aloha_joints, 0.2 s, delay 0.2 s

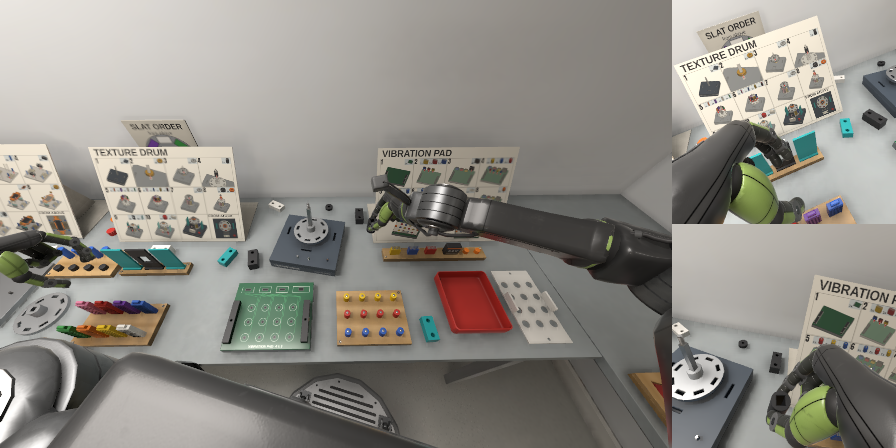R joints 84 31 -91 111 -133 61 -83, 489 24 185, -2 43 -90, 100 4 0, 9, tips 16 29 124, 16 61 125, 7 45 63, -10 42 56, -22 42 51. L joints 88 132 -94 97 126 -59 -25, 190 598 204, 10 -37 -93, -97 -25 0, 44, tips 15 -17 124, 24 -76 125, 6 -76 125, -10 -40 66, -21 -39 60. Torso joints 442. Base. Camera 97 22 609, 64 16 -75, 25 -97 0
[1.539, 2.309, -1.632, 1.685, 2.204, -1.027, -0.442, 0.46, 0.015, -0.017, 0.124, 0.024, -0.076, 0.125, 0.006, -0.076, 0.125, -0.010, -0.040, 0.066, -0.021, -0.039, 0.060, 1.460, 0.540, -1.591, 1.942, -2.324, 1.062, -1.449, 0.09, 0.016, 0.029, 0.124, 0.016, 0.061, 0.125, 0.007, 0.045, 0.063, -0.010, 0.042, 0.056, -0.022, 0.042, 0.051, 0.442, 0.000, 0.000, 0.000]

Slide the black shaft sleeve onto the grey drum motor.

[1.537, 2.311, -1.628, 1.688, 2.204, -1.028, -0.440, 0.46, 0.015, -0.017, 0.124, 0.024, -0.077, 0.125, 0.006, -0.077, 0.126, -0.010, -0.040, 0.066, -0.021, -0.039, 0.060, 1.517, 0.281, -1.559, 1.806, -2.342, 1.273, -1.241, 0.00, 0.019, 0.054, 0.115, 0.020, 0.037, 0.114, 0.007, 0.045, 0.063, -0.010, 0.042, 0.056, -0.021, 0.042, 0.051, 0.441, 0.000, 0.000, 0.000]
